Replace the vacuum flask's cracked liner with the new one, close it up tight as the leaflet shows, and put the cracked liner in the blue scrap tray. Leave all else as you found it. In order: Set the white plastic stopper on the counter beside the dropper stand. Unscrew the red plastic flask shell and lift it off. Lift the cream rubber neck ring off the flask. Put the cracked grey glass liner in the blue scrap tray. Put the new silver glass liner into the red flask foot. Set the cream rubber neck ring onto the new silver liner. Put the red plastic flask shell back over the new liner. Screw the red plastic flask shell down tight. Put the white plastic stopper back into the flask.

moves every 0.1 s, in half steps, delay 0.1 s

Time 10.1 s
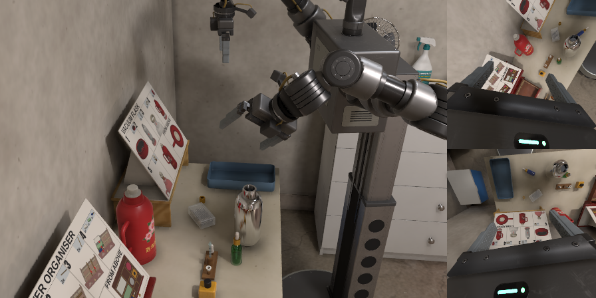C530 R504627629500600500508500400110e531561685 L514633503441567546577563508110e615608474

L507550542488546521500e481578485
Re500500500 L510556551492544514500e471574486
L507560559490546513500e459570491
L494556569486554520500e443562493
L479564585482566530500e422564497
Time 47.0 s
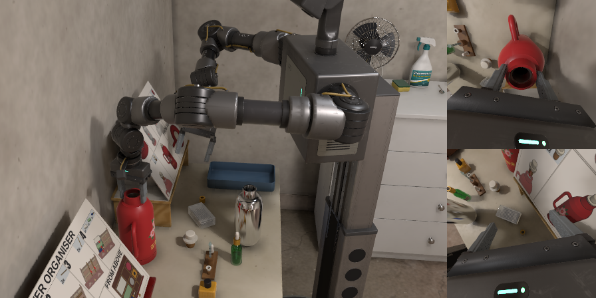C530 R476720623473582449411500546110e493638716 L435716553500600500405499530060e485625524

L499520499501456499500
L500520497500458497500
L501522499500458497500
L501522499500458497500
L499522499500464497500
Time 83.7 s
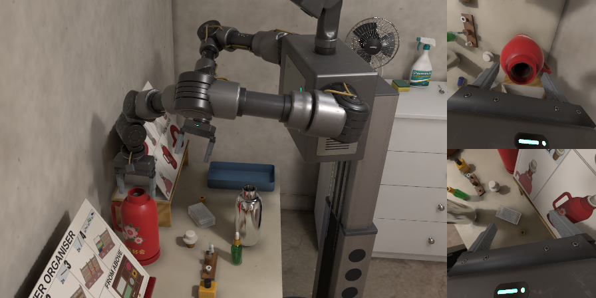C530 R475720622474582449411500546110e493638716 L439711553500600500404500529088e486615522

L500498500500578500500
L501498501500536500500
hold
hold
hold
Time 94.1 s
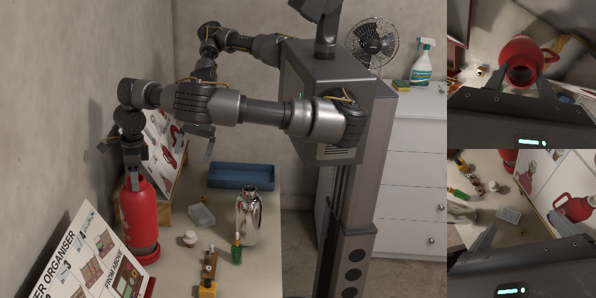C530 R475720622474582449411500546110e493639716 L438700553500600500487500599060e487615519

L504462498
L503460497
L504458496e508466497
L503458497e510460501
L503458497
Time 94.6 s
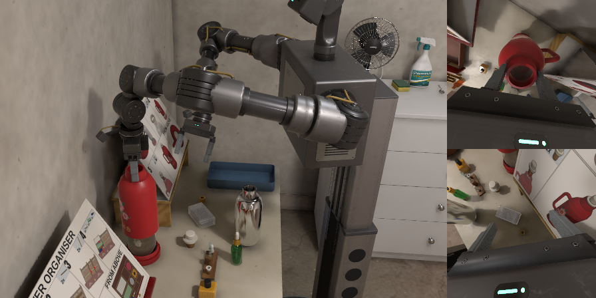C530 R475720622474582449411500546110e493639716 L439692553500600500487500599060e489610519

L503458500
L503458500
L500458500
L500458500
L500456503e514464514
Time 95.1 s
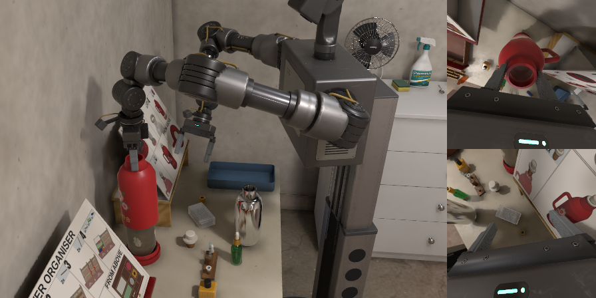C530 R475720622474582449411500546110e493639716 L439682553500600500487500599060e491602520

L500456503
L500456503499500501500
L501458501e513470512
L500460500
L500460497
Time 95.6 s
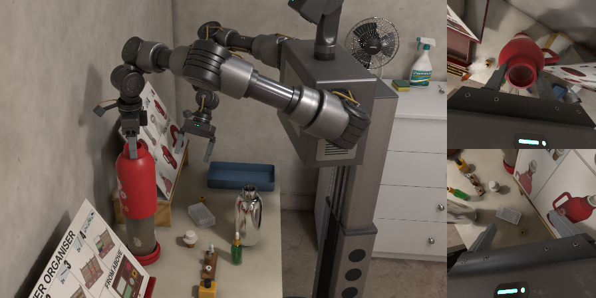C530 R475720622474582449411500546110e493639716 L439673553500600500487500599060e493596523

L500462497
L503462497
L501462499
L500462500e513474515
L500464500
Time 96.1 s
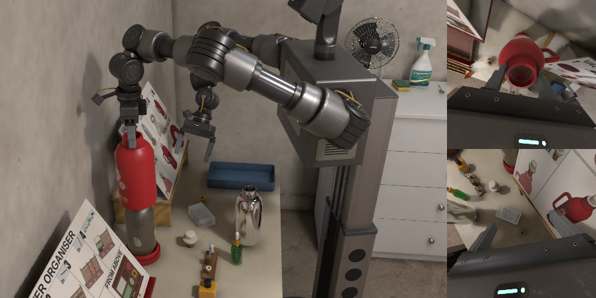C530 R475720622474582449411500546110e493639716 L439663553500600500487500599060e497589526

L500468500
L500476500
L500482500e510488510
L501490499
hold
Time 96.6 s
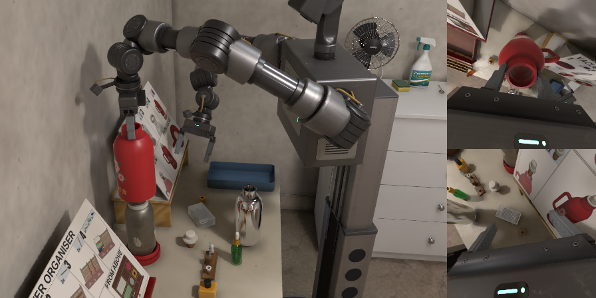C530 R475720622474582449411500546110e493639716 L439658553500600500487500599060e499586529

hold
hold
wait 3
L500500500
hold
hold
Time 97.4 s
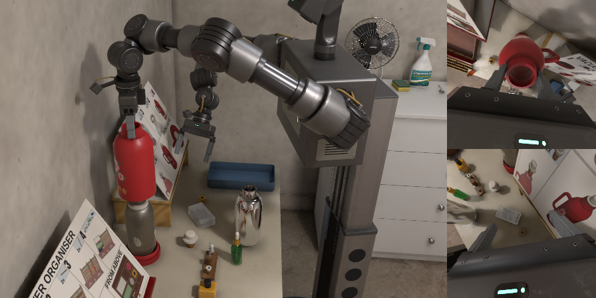C530 R475720622474582449411500546110e493639716 L439657553500600500487500599060e499586529

hold
L504498496500504500500
L507498493500510500500
L510498487500518500500
L512498484500522500500
L514498480500528500500
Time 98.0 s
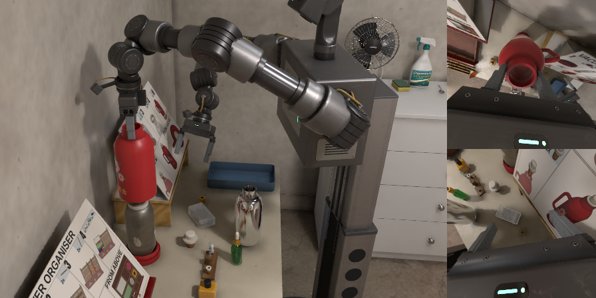C530 R475720622474582449411500546110e493639716 L439658552500600500493500600060e499585527

L516498477501534499500
L518498476501538499500
L519498474500538500500
L519496474500538500500
L519496474500538500500
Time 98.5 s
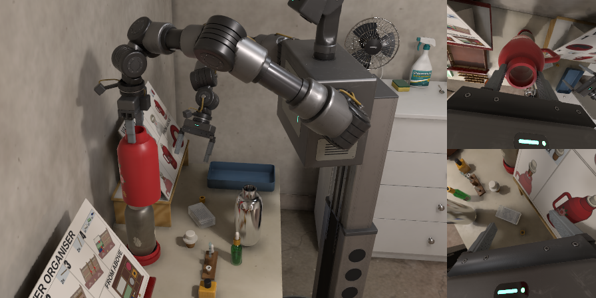C530 R475720622474582449411500546110e493639716 L443658546500600500523500597060e502581518

L519496474501538499500
L519498474500538500500e518478470
L519498474500538500500
L521498473500538500500
L519498474501538499500e511496466
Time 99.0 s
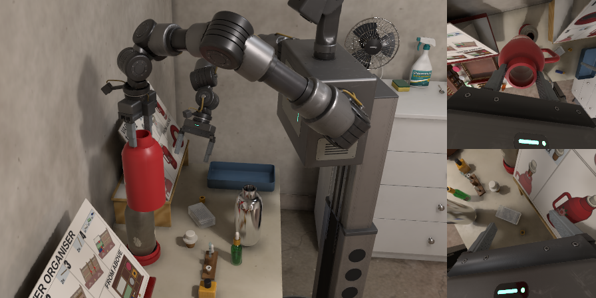C530 R475720622474582449411500546110e493639716 L447657540500600500549500587060e505577512

L518498473500538500500
L515500476500538500500
L515502476500538500500
L516502477501538499500e509500470
L518502476500538500500
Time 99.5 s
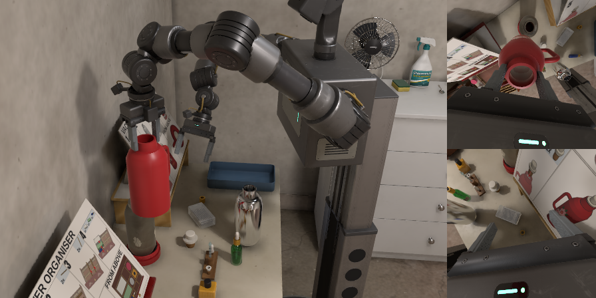C530 R475720622474582449411500546110e493639716 L452658534500600500576500565060e508575504

L518504476500538500500
L516504474500538500500
L518504476500538500500e508504466
L518502476500538500500
L521502476501538499500
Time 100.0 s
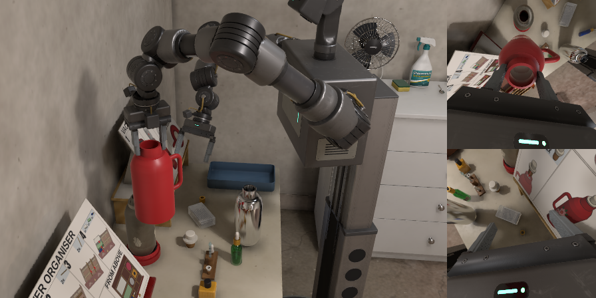C530 R475720622474582449411500546110e493639716 L456659528500600500592500538060e510576496

L519504474501538499500
L519510477500538500500
L515520478500536500500e504516467
L511540486500526500500
L507560490
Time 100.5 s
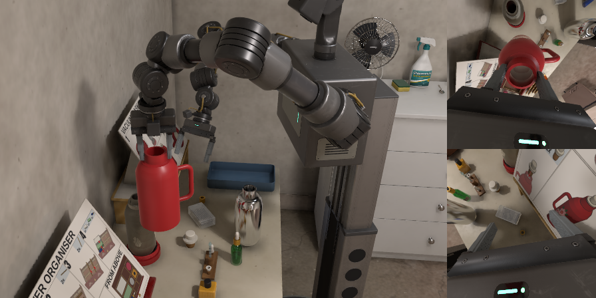C530 R475720622474582449411500546110e493639716 L459661523500600500599500511060e512576491

L504570496500504500500
L503570500
L500568503
L499568504
L499568501
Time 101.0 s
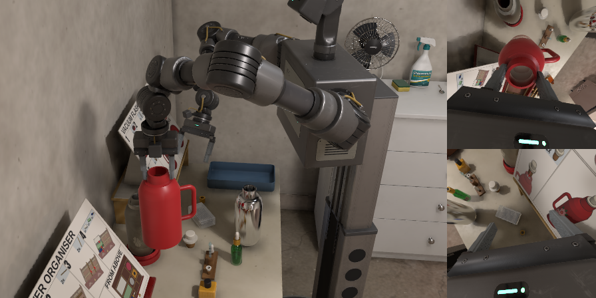C530 R475720622474582449411500546110e493639716 L460677522500600500600500505060e508586486

L500570500
L500570497
L500570497e477556489
L500570497
L501572499
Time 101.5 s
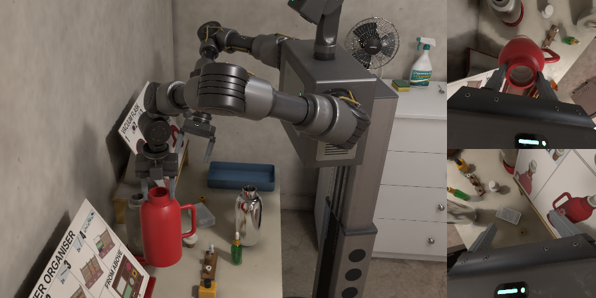C530 R475720622474582449411500546110e493639716 L460695522500600500600500505060e501600484

L501572501
L500568503
L502560504
L503550503
L504538501
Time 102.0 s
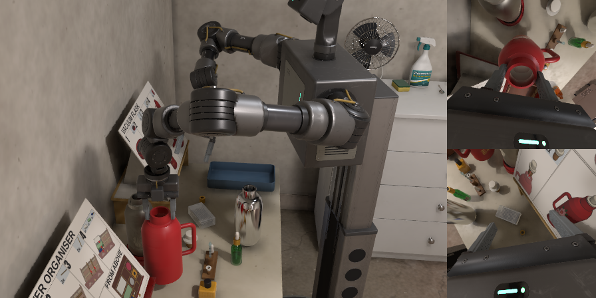C530 R475720622474582449411500546110e493639716 L460712522500600500600500505060e497611484

L503526500
L501512501
hold
hold
L500498500
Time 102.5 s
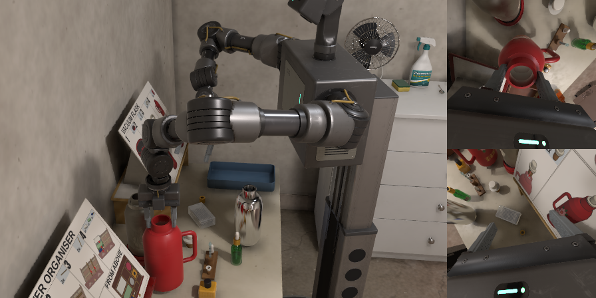C530 R475720622474582449411500546110e493639716 L460717522500600500600500505060e496614485

hold
L500500500
L501504499
L501506499
L501506499
L501506499
L501506499
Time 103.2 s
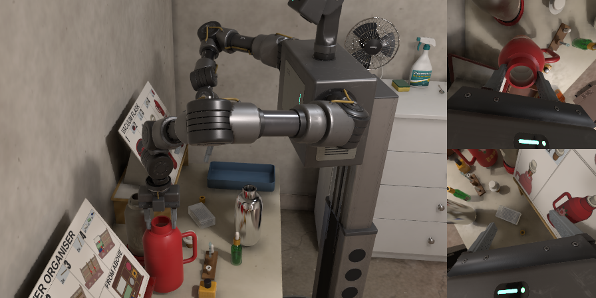C530 R475720622474582449411500546110e493639716 L460718522500600500600500505060e496615484

L501506499
L500506500
L501506501
L501504501
L501504501
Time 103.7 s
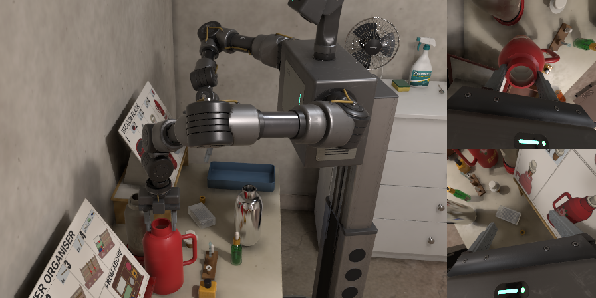C530 R475720622474582449411500546110e493639716 L460720522500600500600500505060e495616484

L501506501
L501506501
L500506500
L500504500
L500506500
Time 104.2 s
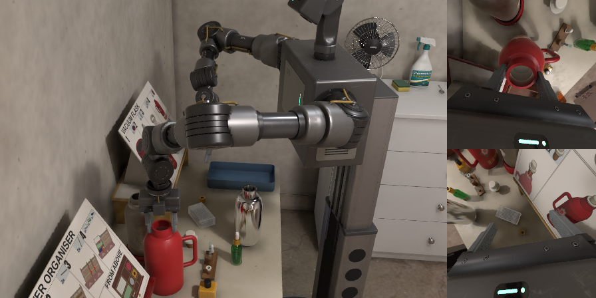C530 R475720622474582449411500546110e493639716 L460721522500600500600500505060e495617485

L500498500
hold
hold
hold
hold
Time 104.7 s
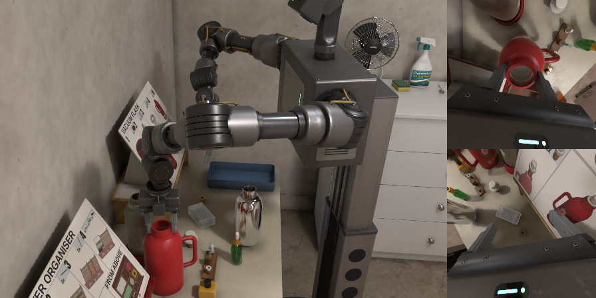C530 R475720622474582449411500546110e493639716 L460721522500600500600500505060e495617485

hold
L501500501500500500519
hold
L500500500
hold
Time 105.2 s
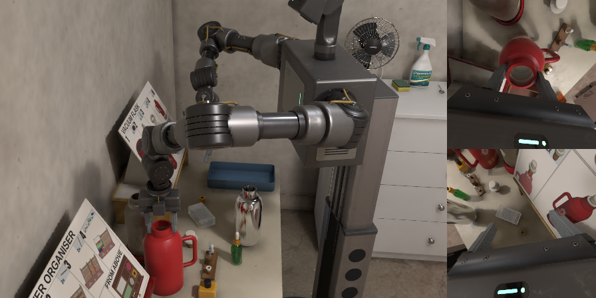C530 R475720622474582449411500546110e493639716 L460721522500600500600500505062e495617485

hold
hold
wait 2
L501490499500502500500
L501480499
L501466499
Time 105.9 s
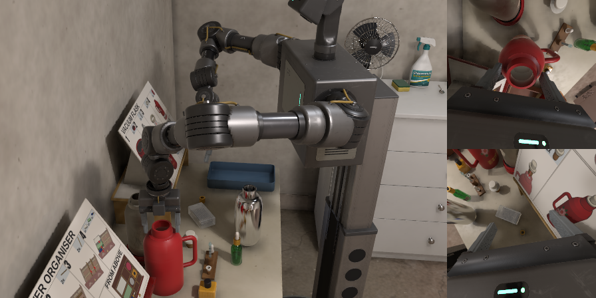C530 R475720622474582449411500546110e493639716 L460720522500600500600500504079e495616484

L503456500e507464496
L500444503
L495438509
L482454527500502500500
L468468545500502500504
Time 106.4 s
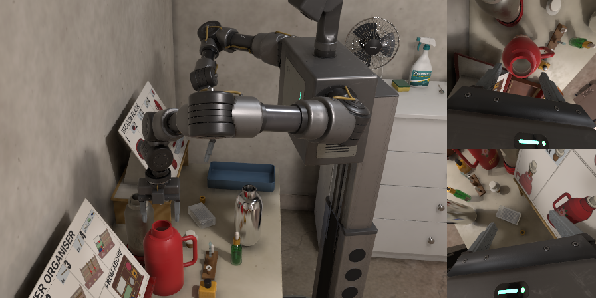C530 R475720622474582449411500546110e493639716 L460709523500600500600500504079e497608485

L462486557
L457494562
L459496560500500500497
L460496559
L460494556e483502570
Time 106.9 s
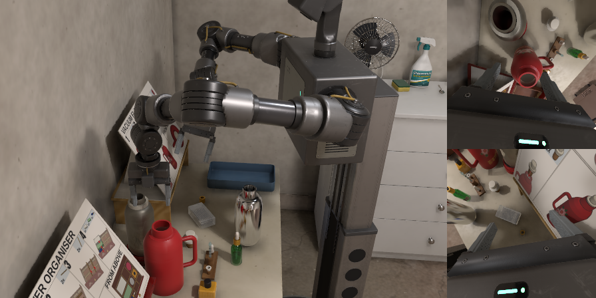C530 R475720622474582449411500546110e493638716 L450706536501600500600499503083e491609500

L460494559500500500508
L460494562
L463500562
L470514549
L478526532
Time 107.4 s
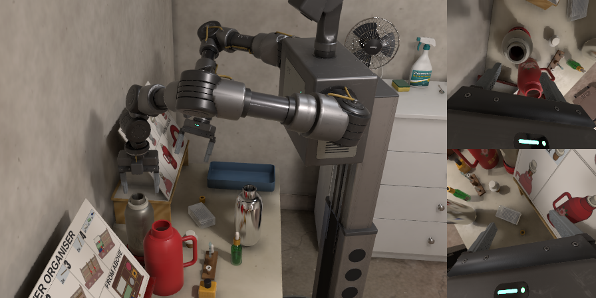C530 R475720622474582449411500546110e493638716 L441705550501600500600499503081e488612518

L488530513
L494526503
L499516499
hold
hold
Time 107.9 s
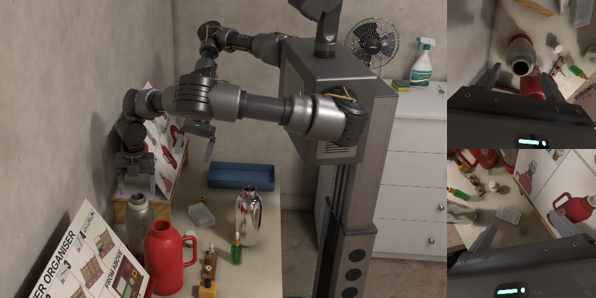C530 R475720622474582449411500546110e493639716 L439711553501600500600499503081e487616521

L501500501
hold
L500502500
L500504500
L499508501500498503503
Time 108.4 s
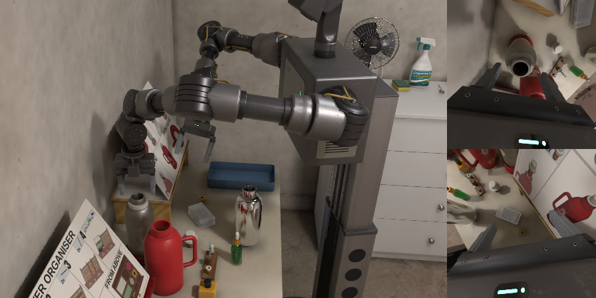C530 R475720622474582449411500546110e493639716 L439711553500600500600500503081e487616521

L499512501
L499516501500498500496
L500520503500500500500
L500524503500500500491
L501526501
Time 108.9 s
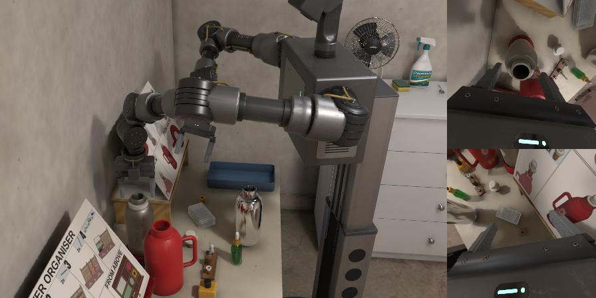C530 R475720622474582449411500546110e493639716 L439714554500600500600500504077e486619521

L500524500
L499520499
L499516499
L500512500
L500508500
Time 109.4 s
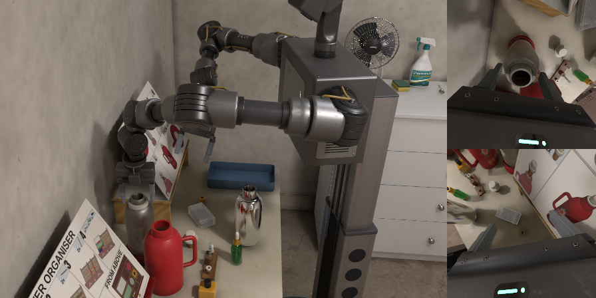C530 R475720622474582449411500546110e493639716 L438719554500600500600500504075e486623522

hold
hold
hold
L501500501500500500494
hold
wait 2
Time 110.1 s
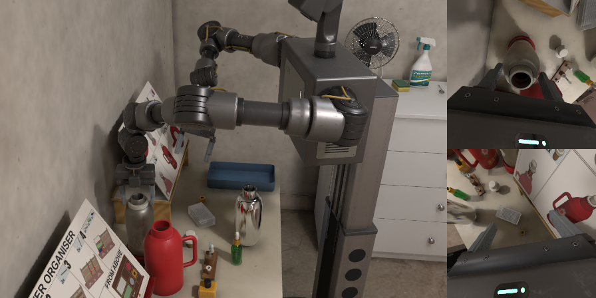C530 R475720622474582449411500546110e493639716 L439720554500600500600500504070e486623522

L501498499500500500494
hold
L499498499500500500494
L500500500
hold
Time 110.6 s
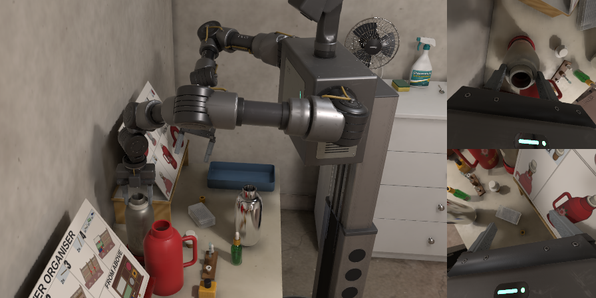C530 R475720622474582449411500546110e493639716 L438720554500600500600500504061e486623522

hold
L500500500500500500494
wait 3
L500496500
L500492500
L500488500
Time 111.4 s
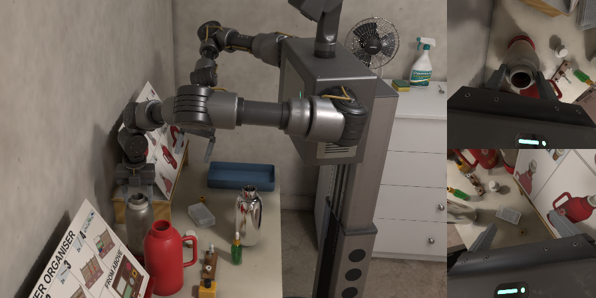C530 R475720622474582449411500546110e493639716 L438720554500600500600500504061e486623522

L501488499
L501488499
L500490500
hold
L500496500
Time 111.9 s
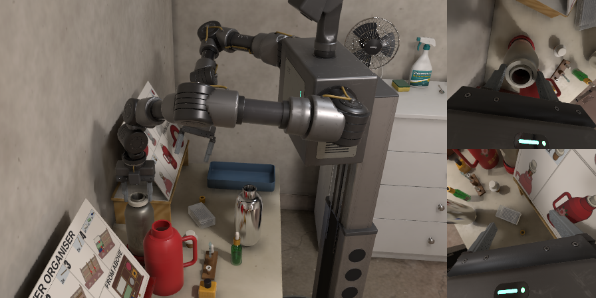C530 R475720622474582449411500546110e493639716 L438717554500600500600500504061e486621522

hold
hold
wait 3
R500498492499502501500 L500492500
R498496482499504501500 L500482500
R499494469496506502500 L500468500
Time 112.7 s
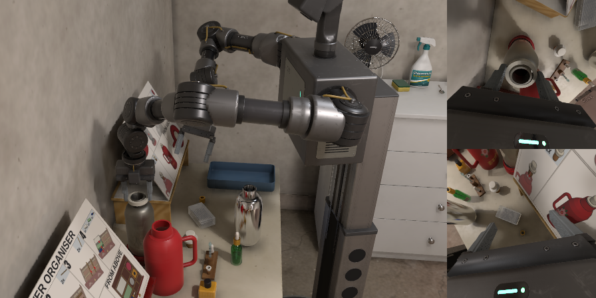C530 R475720621473582449412500547110e492639715 L438716554500600500600500504061e486620521

R498492459494508503500 L501460499
R497492448492510506500 L503450494
R496490441492512506500 L505444489e507454484
R496490435490514507500 L511446474
R493490432490516507500 L516454460
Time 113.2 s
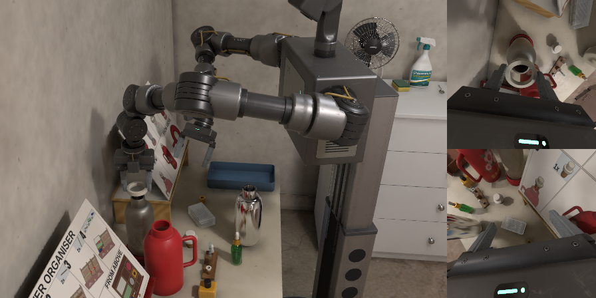C530 R474718609465577447416500555110e485642706 L439704552499600500600501504061e487611518

R494496434492518509500 L523464447
R492496434492520509500e462520427 L526466444
R492500437492520509500 L527470446
R492502439492520509500e469524420 L526472447
R492504439492520509500 L524472449
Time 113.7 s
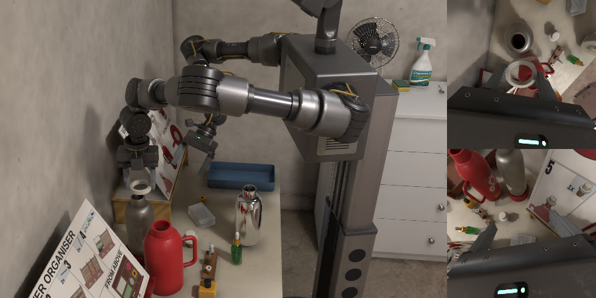C530 R472718594452571448426499567110e477647688 L445697540499600500600501504061e491604504

R490498435492520509500e468512400 L523470450
R489498434492520509500e468502389 L522468449
R489498434492520509500 L523470447
R486504437492518509500 L524470446
R480504440492518509500e492518398 L526468447
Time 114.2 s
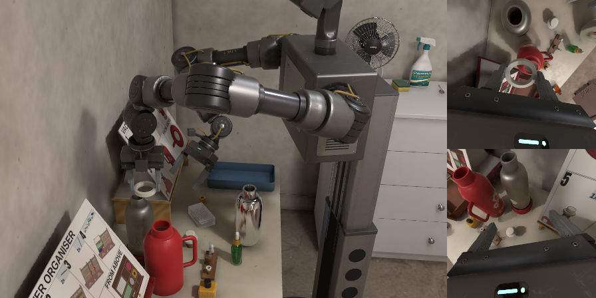C530 R470718580441565452436499577110e471649669 L450690529499600500600501504061e495599494

R469512448494516506500 L527470449
R459514456496514504500 L530472448
R453516463499512504500 L530478446e536478451
R453516463499512504500 L533484443
R453516463499510504500 L536490443
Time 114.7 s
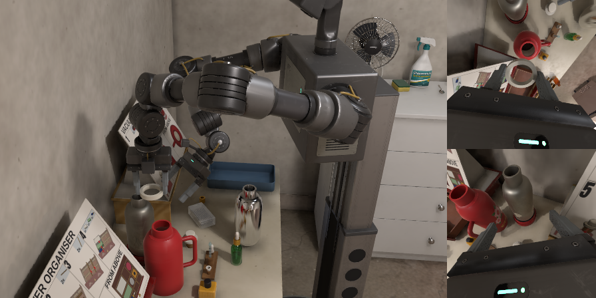C530 R460721568432560458447500585110e470653650 L457684514499600500600501504061e505593480

R454518464497510503500 L537494447
R455516468497508503500e501492462 L532494453
R463512472499508501500 L526494458
R471506478499506501500 L521494473
R481506485 L517494483
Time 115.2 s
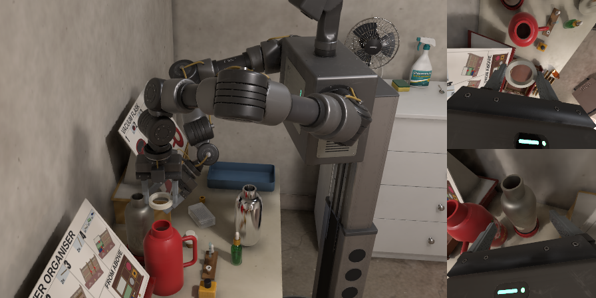C530 R450724560428558462453500588110e471653641 L464682504499600500600501504061e512593470

R491504492499502501500 L510498493
hold
R500500500
hold
hold
R496502499e503486491 Le497494497
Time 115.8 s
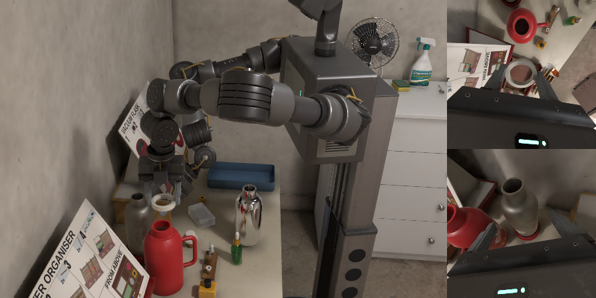C530 R449725559427557462454500589110e471653640 L465682503500600500600500504061e513592469

R493504496
R487506493
R484512490
R477514486 L500498500
R473520482
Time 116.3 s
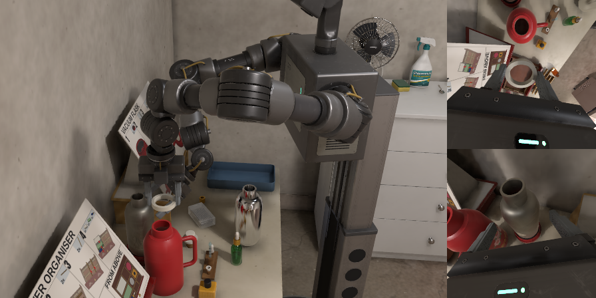C530 R446727557427557462454500589110e471650637 L465682503500600500600500504061e513592468

R470522482
R471522484
R470522485
R470524485
R474522486
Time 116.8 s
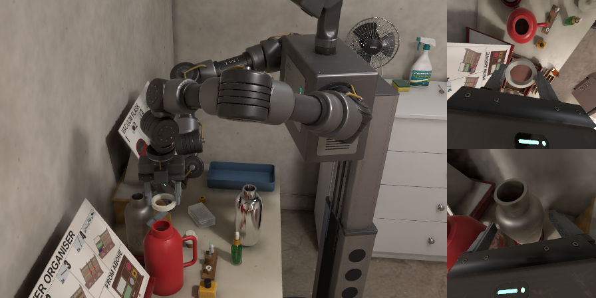C530 R439733553427557462454500589110e473651632 L465682503500600500600500504061e513592468

R479518491
R486512492
R489508495
R494506497
hold
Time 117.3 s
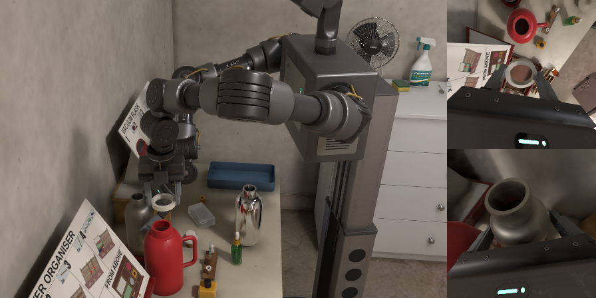C530 R435736551427557462454500589110e474653629 L465682503500600500600500504061e513592468

hold
hold
R501498501500500500494
hold
hold
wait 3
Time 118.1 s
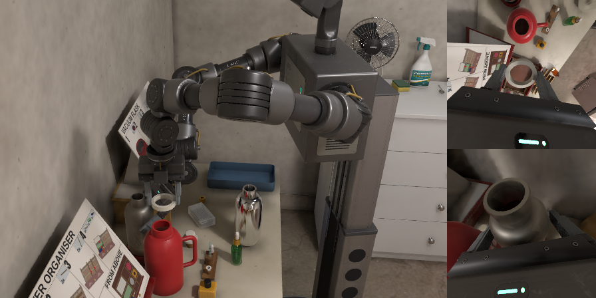C530 R435736551427557462454500589110e474653629 L465682503500600500600500504061e513592468

R500500500500500500494
hold
R500500500500500500494
hold
R500500500500500500494
